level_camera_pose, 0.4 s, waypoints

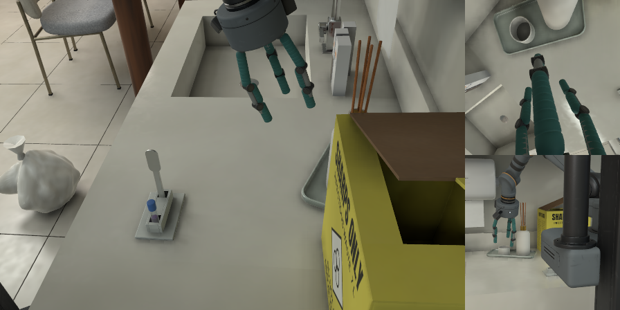R 73 429 652, 34 94 0, -2 1 -100, 76. Base. Camera 540, -4 65 76, 100 6 0
R518607413534594500498501400076 B500500500

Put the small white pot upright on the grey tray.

done
